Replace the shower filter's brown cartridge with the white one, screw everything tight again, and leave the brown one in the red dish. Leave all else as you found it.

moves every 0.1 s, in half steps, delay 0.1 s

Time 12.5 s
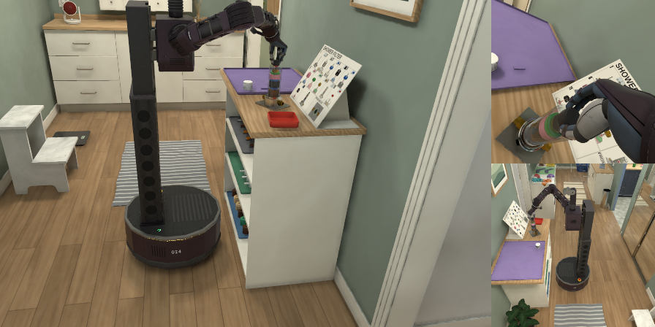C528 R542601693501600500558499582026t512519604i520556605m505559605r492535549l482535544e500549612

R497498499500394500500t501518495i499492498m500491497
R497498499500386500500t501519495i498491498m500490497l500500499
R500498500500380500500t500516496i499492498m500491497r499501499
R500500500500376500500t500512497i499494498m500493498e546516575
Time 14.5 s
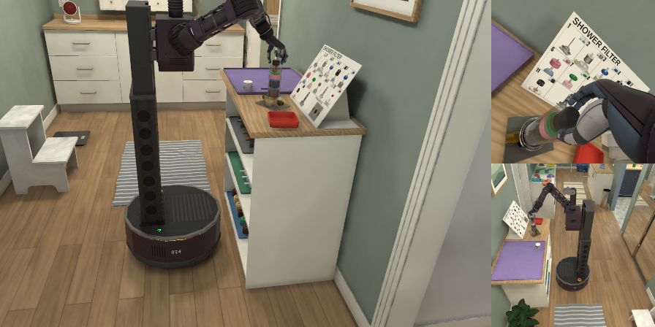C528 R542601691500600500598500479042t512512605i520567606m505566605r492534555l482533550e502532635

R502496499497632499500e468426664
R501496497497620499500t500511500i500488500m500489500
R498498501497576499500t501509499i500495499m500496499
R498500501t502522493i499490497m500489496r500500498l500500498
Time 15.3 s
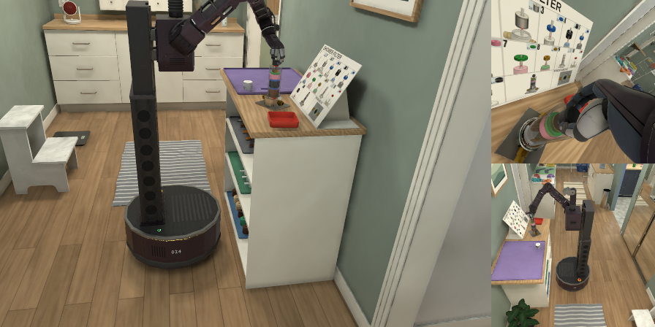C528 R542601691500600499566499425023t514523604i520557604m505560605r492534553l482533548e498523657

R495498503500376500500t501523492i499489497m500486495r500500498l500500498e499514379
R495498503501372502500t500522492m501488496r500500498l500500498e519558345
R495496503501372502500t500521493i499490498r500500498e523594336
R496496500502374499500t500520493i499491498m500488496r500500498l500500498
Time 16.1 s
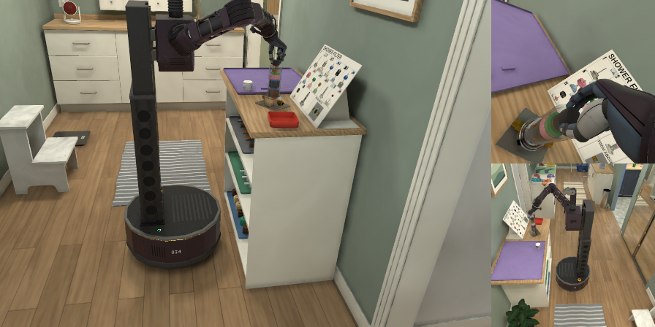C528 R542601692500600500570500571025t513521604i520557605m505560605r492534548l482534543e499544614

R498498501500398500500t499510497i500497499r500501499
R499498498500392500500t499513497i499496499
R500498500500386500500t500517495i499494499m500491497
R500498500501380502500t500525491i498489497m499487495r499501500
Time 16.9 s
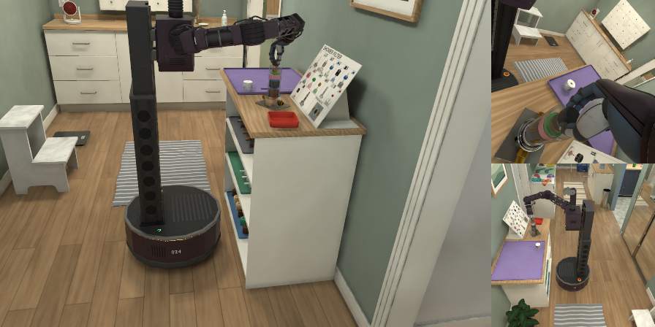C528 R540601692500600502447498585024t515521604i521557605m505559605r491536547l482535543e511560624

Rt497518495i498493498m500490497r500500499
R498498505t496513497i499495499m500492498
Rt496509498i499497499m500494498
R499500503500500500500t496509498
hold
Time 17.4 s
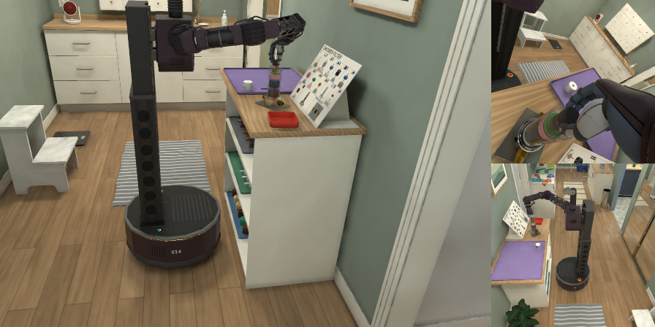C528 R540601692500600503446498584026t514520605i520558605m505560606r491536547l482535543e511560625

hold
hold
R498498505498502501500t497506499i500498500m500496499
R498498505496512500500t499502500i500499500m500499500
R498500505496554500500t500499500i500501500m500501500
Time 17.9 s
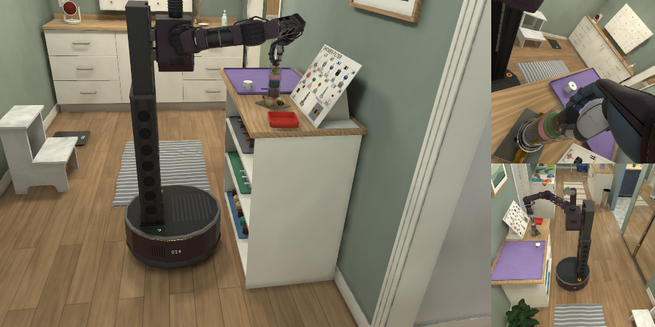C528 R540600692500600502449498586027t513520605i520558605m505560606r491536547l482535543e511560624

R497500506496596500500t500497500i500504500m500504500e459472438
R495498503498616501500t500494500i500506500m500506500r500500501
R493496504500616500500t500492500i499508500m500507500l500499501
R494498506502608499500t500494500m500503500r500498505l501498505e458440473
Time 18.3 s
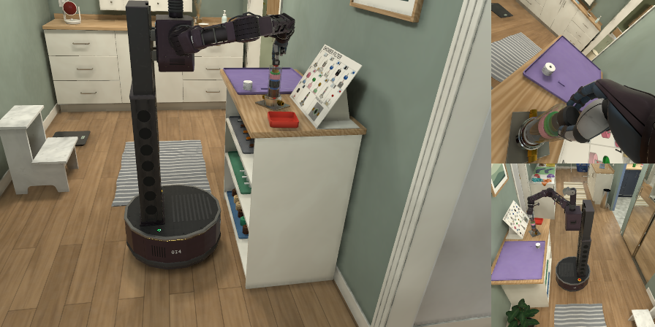C528 R541601692501600500517500599038t513514605i520564605m505565606r491536547l482535543e503553614

R495498507502602499500t500498500i500503500r500499503l500499503e464428497
R497498506502598499500r500499506l501499505e475430516
R496498505500598500500i500499500e494462522
R499500503500598500500r500499504l501499503e510482531
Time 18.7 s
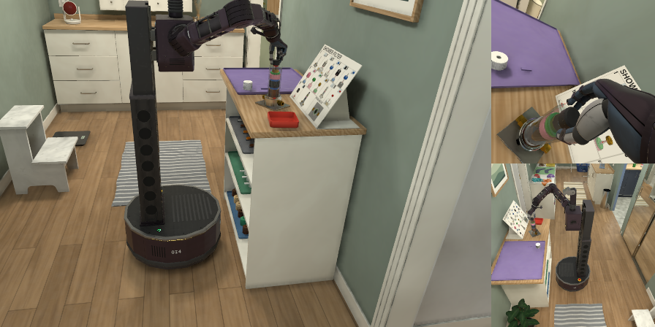C528 R541600692501600500575500566042t513512605i520567605m505566606r491534553l482533548e498541615

R502500503500606500500r500500502
R503498505500616500500l500500501e519456583
R501498506499626498500r500500501l500500501e512436615
R502498503497630499500e495420643
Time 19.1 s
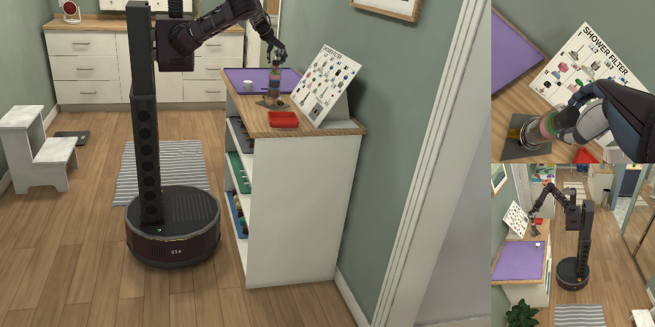C528 R542601692500600500600500493041t513512605i520566605m505566606r491534555l482533550e501533630

R501498502497630499500t499505500i500495500m500494500e476418662
R502498499497630499500e478450650
R500496500497608499500t500506499i500493500m500494499
R498498501498560501500t501513497i499494499m500493497r500500499l500500499
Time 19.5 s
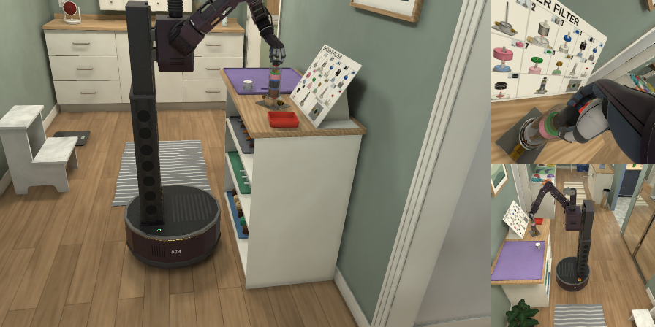C528 R542600691500600499561499421032t512517605i520561605m505562606r491534556l482533550e498523657

Rt503527491i499488497m500487495r500500497l500500498
R496500500500500500500t505539480i498480493m499479490
R494498501499476498500t504536483i498483494m499481492l501500498
R496496500500430500500t504538480i498481493m500479491r500500498l501501498e488486450
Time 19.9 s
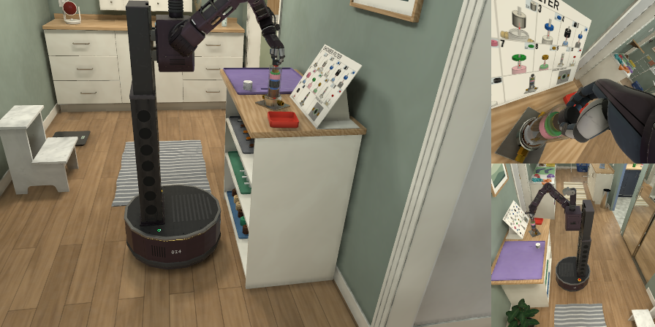C528 R542601691500600499559499419023t515523603i520558605m503560604r491534553l482533548e499524658

R494496501500390500500t504539477i497480492m501478490r500500498
R494496501501372502500t504543474i497475490m501474488r500500498l500500498e501520371
R494496501501370502500t503538480i497479493m499477491r500500498l500500498e518566343
R494496501502370499500t501531486i500482495m501480493r500500498e513590344
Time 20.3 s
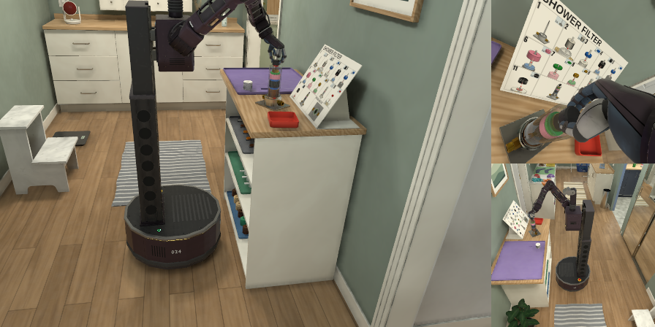C528 R542601692500600499599500486023t516523604i515559604m501559604r492534551l482533546e499527636

R492496498502376499500t498527489i503484496m504484494r500500498l500501498
R493498499502384499500t496522492i500488497m503487496r500501498
R495498503500392500500t495515495i499492498m500489497r500501498l500501498
R497498502502398499500t497511497i499495499m500491498e507572450
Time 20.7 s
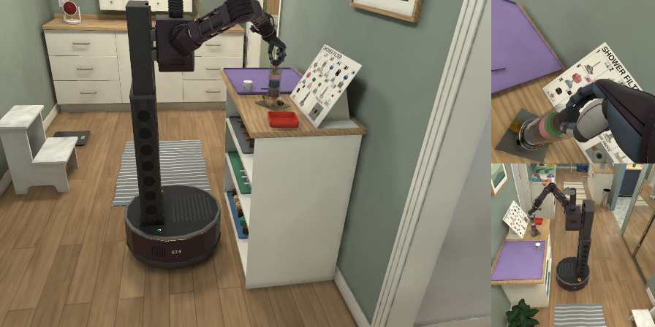C528 R542600692501600499578500563024t511522604i520557605m505560606r492534548l482534544e498541616

R497498499503400501500t499509498i499497499m500493498r500501499l500501499
R499500498501398502500t501506499i499500500m501494499
R500500500500392500500l500500501
R500500500500384500500t501511498i500497500m500493498r500501501
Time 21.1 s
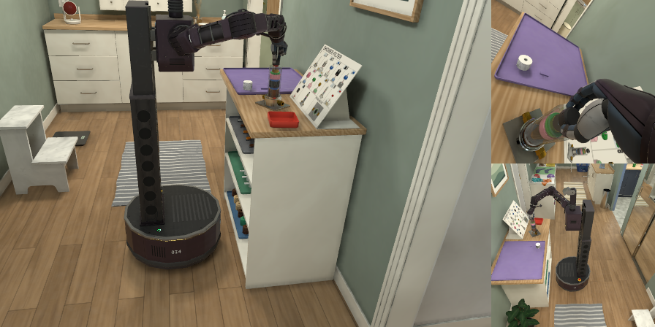C528 R541600693501600500519500598027t512520604i520558605m506560606r492535547l482535543e503555613

R500500500500376500500t501519495i499493499m499490497
R498500501501384502500t500516496i499494498m499492497e544512574
R497500504501426502500t499504499i499498499m500497499r500500499
R497498504500484500500t499498500i500502500m501502500l500500499
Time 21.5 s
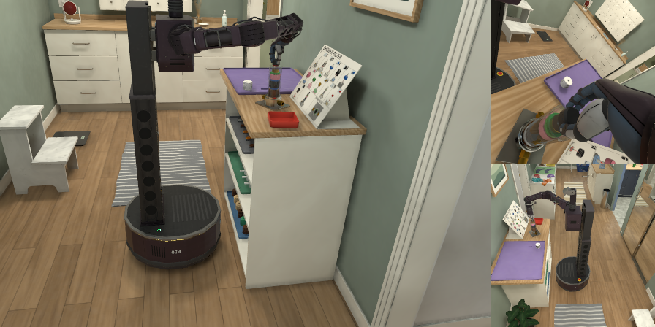C528 R540600692499600502449498586026t513520604i520557605m505559605r492536548l482535544e511559624

R497498504497550499500t498496500i500505500m501504500r500499499
R497500504497598499500t498495500i500507500m501507500r500499500e459472438
R495498503497620499500t499493500i500507500m500507500r500500501l500500502
R495496503500620500500t500495500m500504500r500499505l500499503
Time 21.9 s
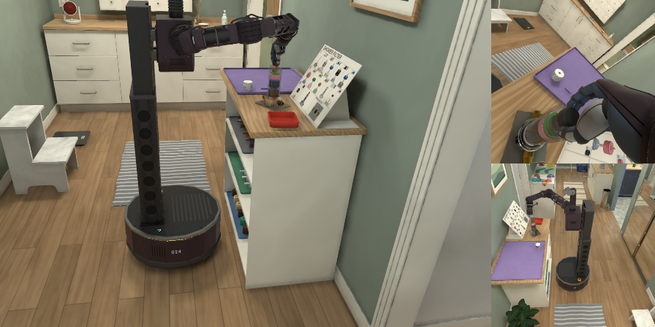C528 R541601693500600500500500600038t512514605i520564605m506565606r492535548l481535543e505555615

R496498505502610499500t501498500r500499505l501499505e458436478
R498500505502600499500r500499503l501499504
R497498504500596500500r500500502e479442516
R497498504500598500500r500500502e502478520
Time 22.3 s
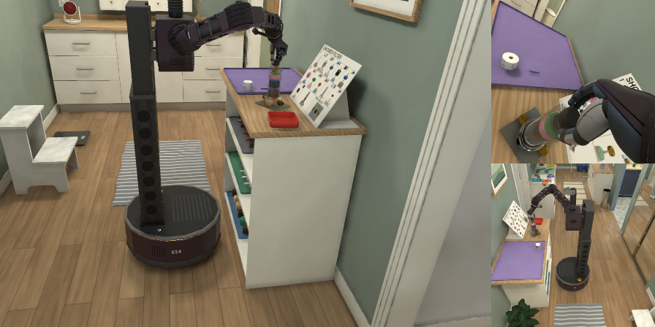C528 R541600692500600500566500575042t512512605i520566605m506567606r492534552l482533548e498542614

R500498504499604498500l500500501e519496530
R503498505501612497500r500500502l500500501
R503500505499622498500e519446595
R501500506500628500500e503416629
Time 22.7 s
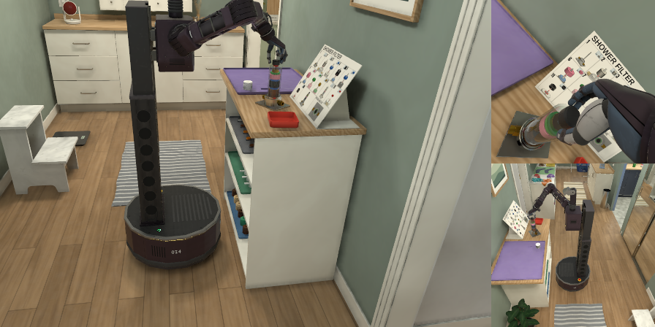C528 R542601692500600500600500510042t512512605i520566605m506567606r492534555l482533549e502538625

R500498504497630499500t500503500i500498500m500497500r500500501l500499501e481400659
R500498500497630499500t500505500i500495500m500495500e469416666
R501496497497630499500t500507500i500493500m500492500e478456645
R500496500499596498500t500503500i500499500m500498500
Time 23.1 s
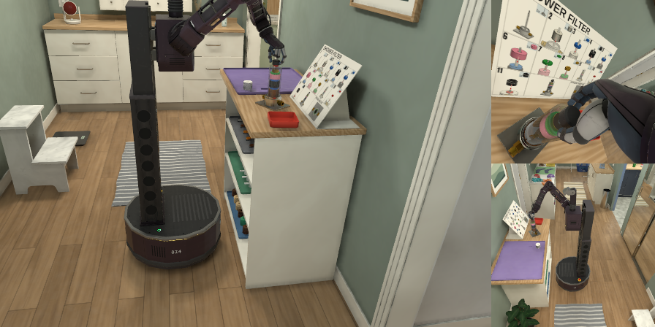C528 R542600691500600500570499429034t512516605i520562605m506563606r492534555l482532550e498522655

R498498501498546501500t501518496i499493499m499491497r500500498l500501499
Rt503531488i499486496m499484493l501500498
R496498500498498501500t506544475i498477492m499476489r500500497
R496496500500462500500t506545471i498477490m499476488l501500498
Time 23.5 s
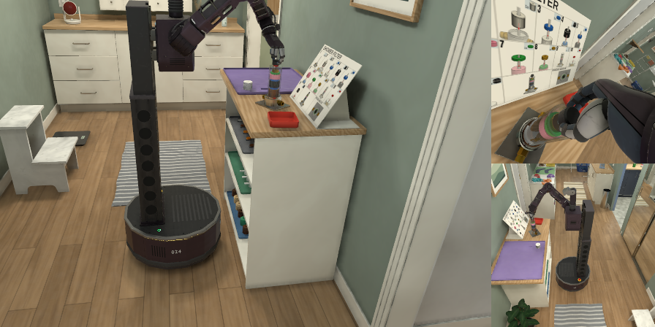C528 R542601691500600499555499416024t514522604i520558605m506560605r492534554l482533549e499523660

R496496500500416500500m498476488r500500498l501500498
R494496501500382500500t505541474i496480492m497477489r500500498
R495498503500370500500t506536481i495486495m496481492r500500498l500500498e505534362
R494498501501370502500t506529487i495490497m496484494r500500498l500500498e518578339
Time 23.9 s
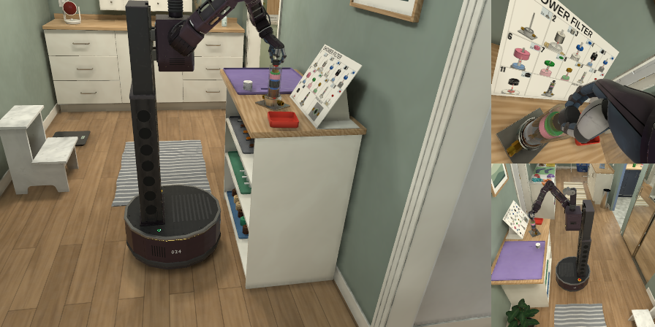C528 R542601692501600498596499471023t512524603i520558604m504561605r492534551l483533547e498524642

R495498498503370501500t504520492i498492498m501488496r500500498e516604340
R496498497502380499500t502514496i499494499m501492498r500500498l500500498
R497498502502388499500t499511497i500495499m500493498r499500498
R497498502500394500500t499515495i499493498m500491497r499501498l500501499
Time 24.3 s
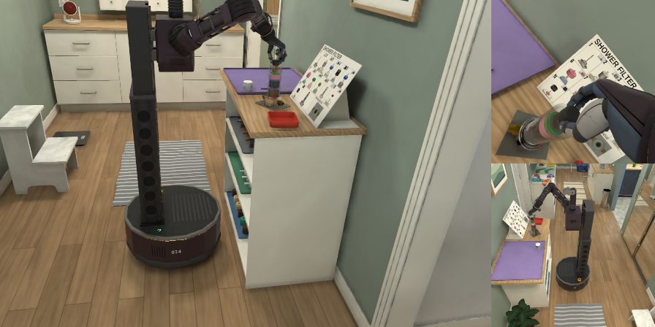C528 R542601692501600499585499552025t515522604i519559605m505561605r492534549l482533544e499541617

R497496502501396502500t500520493i499490498m500489496l500501499e510576456
R498496501500396500500t501525490i499489497m500487495
R498498501502392499500t503536483i499484495m500481493r500501499l500501499
R498496501502386499500t504537480i498483494m500481492
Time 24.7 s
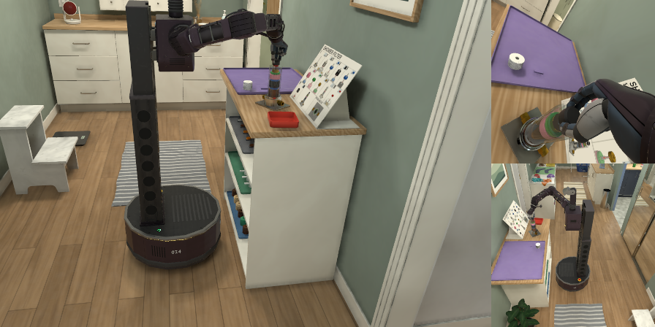C528 R541601692501600500531500595024t514522604i520557604m505560604r491535548l482534543e502554612

R499496503500378500500t504540478i497480493m499477491r500501499
R499498503500374500500t503537481i497482494m499479492r500501499l500501500e548520574
R497496504500398500500t501532485i498484495m499482494e538498573
R498496505500444500500t500528489i499487497m500484495r500501500
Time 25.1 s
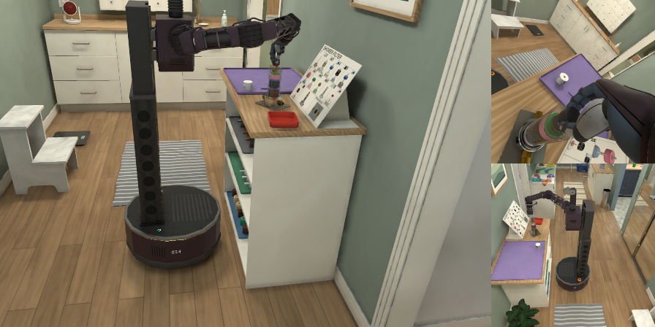C528 R540600692500600502453498588023t515522604i519557604m505559605r492536547l482535543e511560623

Rt498523492i500491498m500488496
R496498505t496517495i500493499m500491498
Rt495513497i500496499m501494498
Rt497509498i499498499m500496499
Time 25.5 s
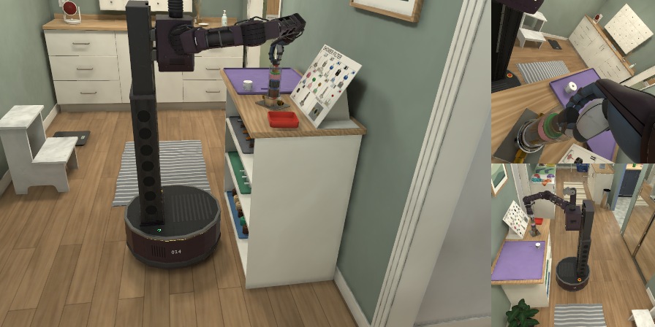C528 R540600692499600502446498584025t514520605i520556605m505559605r492536547l482535543e511560625

R497498504497502499500t500504500i499500500m500499500
R498498505497512499500t502500500i500501500m500501500
R498500505497554499500t502498499i500503500m500503499e478482464
R497500504497596499500t501497499i500505500m500505500
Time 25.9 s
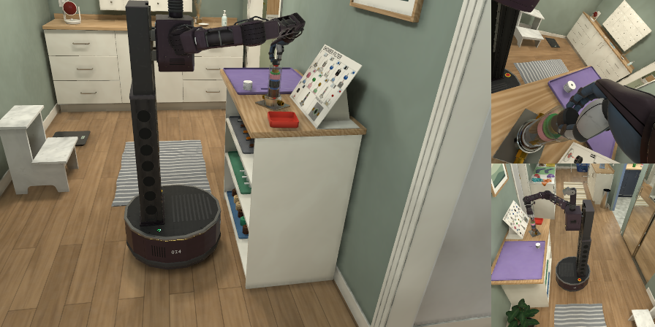C528 R541600693500600501459499591029t515517605i520558605m505560605r492536547l482535543e510559622

R494500501497616499500t499493499i500509500m500507500r500498502l501498502e450460434
R494498501500620500500t498493500m500505500r500499503l500499502
R496498505502614499500t498496500i500504500r500498506l500499504e454432475
R498498505502604499500t499500500l500499503
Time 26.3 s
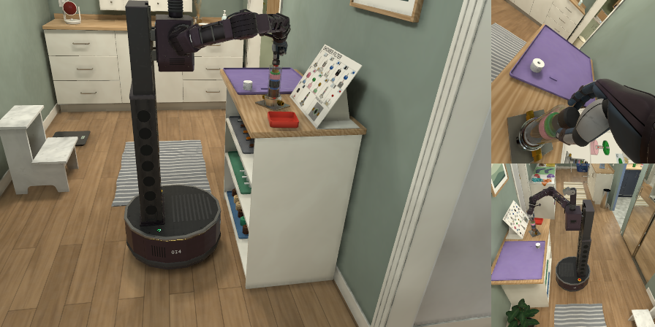C528 R541600693500600500536500593043t513511604i520566605m505566605r492535550l482534545e501549613

R497498504500598500500r500500502l501498503e477436515
R497498504500596500500r500500502l501499503e497472520
R499498503499598498500t499501500e517496527
R502498503499606498500
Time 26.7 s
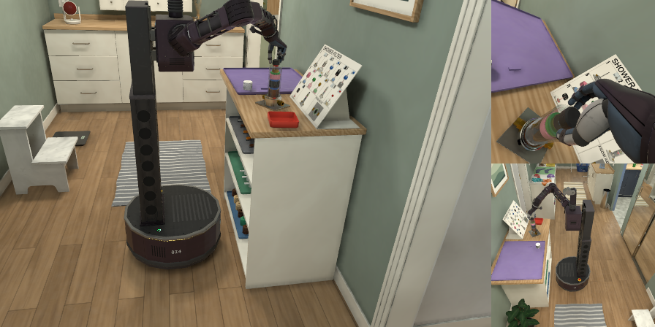C528 R541600692500600500586500551042t513512604i520566605m505567605r492534554l482533549e499542617

R502498503500618500500r500500502l500500501e520456585
R500500504500626500500e506424621
R499500503497632499500e488406651
R501498502497632499500t500505500i500495500m500495500e474412666
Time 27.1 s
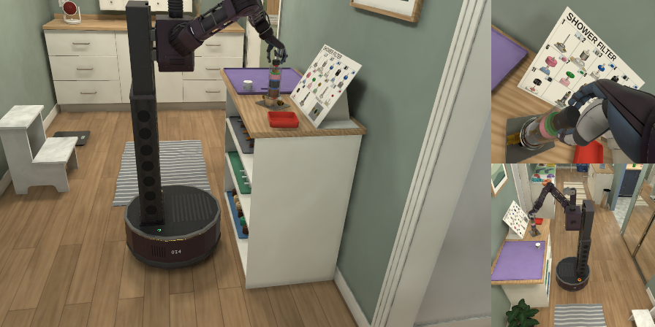C528 R542601691500600500595500470041t512512604i520566605m505567605r492534555l482533550e501529638

R502496499497632499500e480452649
R500496500497602499500t500509500i500491500m500491500
R498498501498554501500t501514497i499494499m500494498r500500499l500500499
Rt503526492i499488497m499488496r500500497l500500498
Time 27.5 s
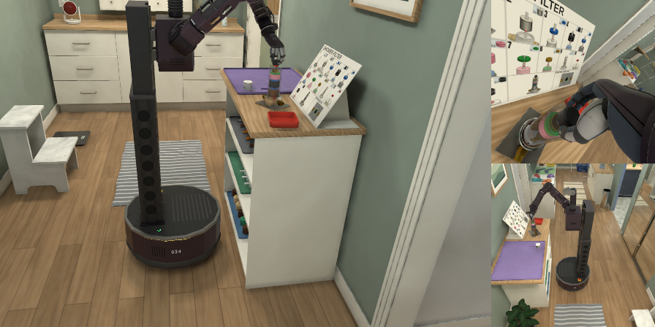C528 R542600691500600499555499417028t513520604i520560605m505561605r492534555l482533550e499523658

Rt505540479i498480493m499480490l501500498
R496498500499472498500t507545473i497477491m499476489l501500498
R496496500499424498500i497477491m499476489r500500498l501501498
R496496500500388500500t504538479i497481493m500480491r500500498e486492409
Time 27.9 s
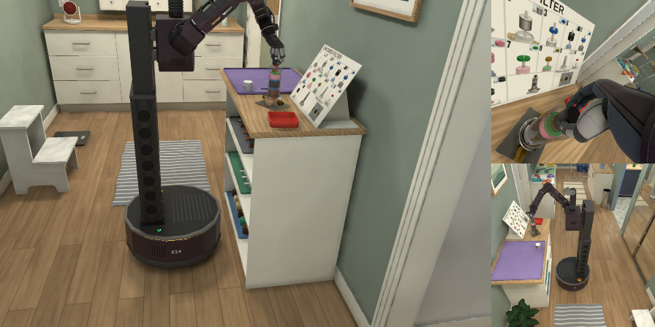C528 R542600691501600499571499430023t515523603i519558604m502560604r492534552l483533547e498523654

R494496501501372502500t501531485i499484495m502484494r500500498l500500498e501526371
R494496501501368502500t498528487i498487496m506487495r500500498l500500498e516570344
R496496500502368499500t497524490i497489497m504487495r500500498e512590345
R497496499502376499500t497519493i497492498m504489496r500500498l500500498
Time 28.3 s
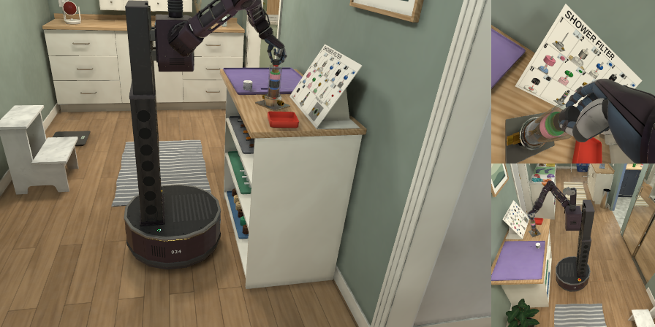C528 R542600692500600500599500511022t515524603i522557604m502560605r492534550l482533545e500533627

R498496501500386500500t495514495i497494498m503492497r500500498l500501498
R498498501500394500500t495511496i497496499m503493498r500501498
R500496500502398499500t497511497e500548459
R500496500503404501500t500514496l500501499
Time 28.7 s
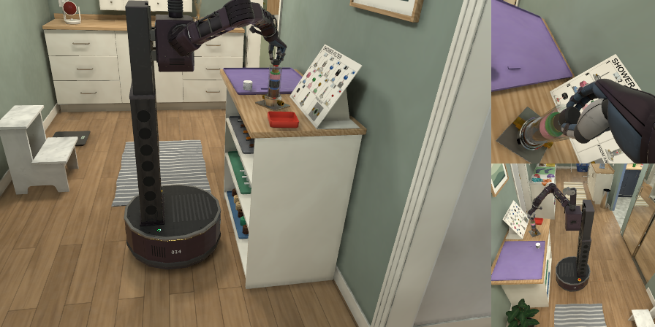C528 R541600692501600499565500576025t511522603i520558605m505561605r492535548l482534543e499544614

R501496502503400501500t502523492i499491498m500488496r499501499
R501496502501394502500t503531487i498487496m500485494l500501500
R501496502501386502500t504535484i498485495m500483493e543552536
R501496502501376502500r500501500
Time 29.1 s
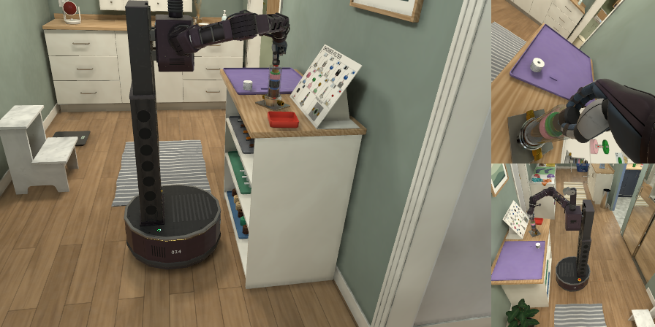C528 R541600692501600500498500600024t512522604i520557604m505561604r491535547l482535543e505555615

R500496504503384501500t502528489i498486496m500484495e547524572
R498496505503426501500t500508498i499496499m500495499
R497496506501484502500t500498500i500502500m499501500r500499500
R497496506498552501500t499497500i500504500m499504500e477480467
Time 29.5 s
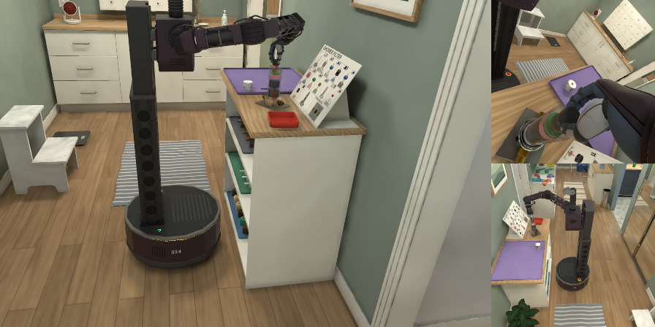C528 R540600692500600501450499586026t513520604i520558605m505560605r492536547l482535543e511559624

R497496506498598501500t499495500i500506500m500506500
R496496505500618500500t500493500i500508500m500507500r500499503l500499501
R495498503502620499500t501493500i500505500m500503500l501498503e449446453
R496498505502612499500t501496500r500499506l501498505
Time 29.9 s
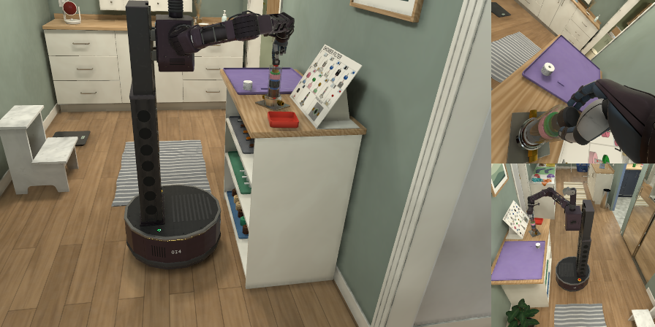C528 R541600692501600499520500598040t512513604i520565605m505567605r492534549l482534544e502551614

R495498507503600501500
R497498506502594499500
R498500505500594500500r500500502l500500502e495464524
R500498504500598500500i500500501r500500502e516494528
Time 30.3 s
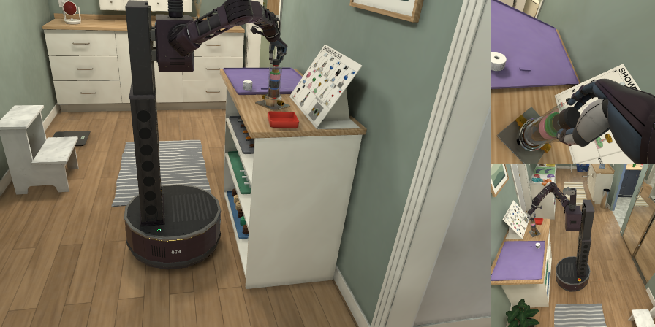C528 R541600692501600500577500564042t513512604i520566605m505567605r492534554l482533548e497538616

R502498503502606499500
R505498504501618497500l500500501e519458583
R503498505499626498500e514440616
R500498504497628499500e495424643
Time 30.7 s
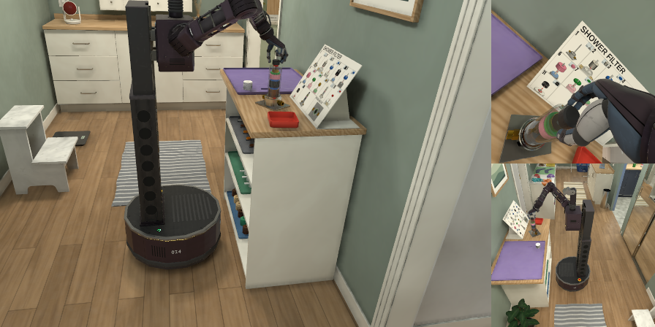C528 R542600691500600500600500491042t513512604i520566606m505567605r492534555l482533550e501532631

R500498500498630501500t500505501i500494500m500490501e478426657
R501498497497632499500e483456645
R500496500497604499500t500509500i500492500
R497498504498554501500t501514497i499494498m500496497r500500499l500500499
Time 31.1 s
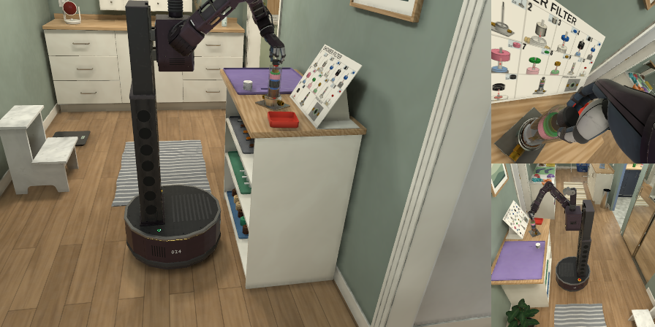C528 R542600690501600499560499420031t513517605i520560606m505560606r492534555l482533550e499523657

Rt502527491i498488496m500490494r500500497l500500498
R495500503500500500500t503531487i498485495m500486493l501500498
R496498500500472500500t503528489i498486496l501500498
R496496500500424500500t503529487i498484495m500484494r500500498l501501498e485486444
